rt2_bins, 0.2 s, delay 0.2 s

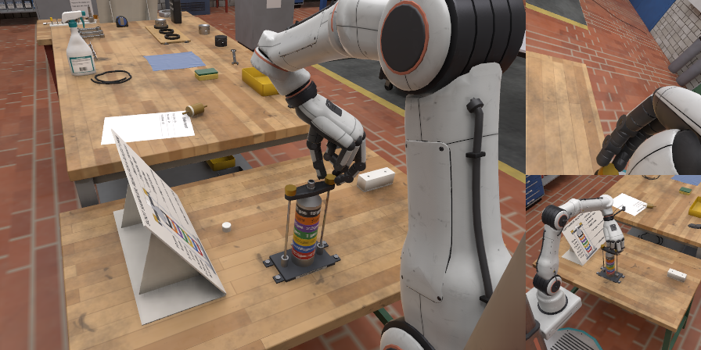R 534 -114 256, 1 0 -100, -54 -84 0, 14, tips 21 48 177, 34 79 177, 9 86 179, -15 61 79, -31 60 72. Base. Camera -100 295 725, 78 -30 -55, -34 -94 3

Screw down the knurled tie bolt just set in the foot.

0 128 128 128 128 127 98 255 128 128 128 128 128 128 128 128 128 128 128 128 128 128 128 128 128 128
